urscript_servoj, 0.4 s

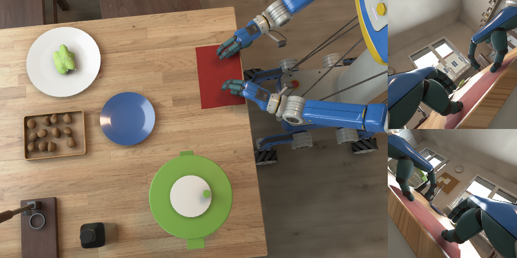R joints -13 10 -28 75 1 27 2, 453 -60 781, 70 32 -64, 58 27 77, 31, tips 15 24 125, 21 70 126, 4 70 125. L joints -13 9 -27 75 -2 28 4, 452 60 781, 70 -32 -64, -58 27 -77, 31, tips 15 -24 124, 21 -70 125, 4 -70 125. Torso joints 749. Base. Camera 618 473 2160, -2 -21 -98, -99 11 0
servoj([-0.2209, 0.1760, -0.4828, 1.3128, 0.0169, 0.4794, 0.0403]) # right
rq_move(173) # right
set_thumb([0.015, 0.024, 0.125]) # right
set_index([0.021, 0.070, 0.126]) # right
set_middle([0.004, 0.070, 0.125]) # right
servoj([-0.2252, 0.1656, -0.4672, 1.3103, -0.0302, 0.4828, 0.0775]) # left
rq_move(172) # left
set_thumb([0.015, -0.024, 0.124]) # left
set_index([0.021, -0.070, 0.125]) # left
set_middle([0.004, -0.070, 0.125]) # left
set_torso([0.749])
set_base([0.000, 0.000, 0.0000])

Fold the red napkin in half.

servoj([-0.2919, 0.2072, -0.4911, 1.4356, 0.0122, 0.4304, 0.0373]) # right
rq_move(158) # right
set_thumb([0.016, 0.019, 0.125]) # right
set_index([0.021, 0.069, 0.126]) # right
servoj([-0.2929, 0.1981, -0.4770, 1.4313, -0.0328, 0.4336, 0.0792]) # left
rq_move(157) # left
set_thumb([0.015, -0.019, 0.126]) # left
set_index([0.021, -0.069, 0.126]) # left
set_base([0.000, 0.000, -0.0001])
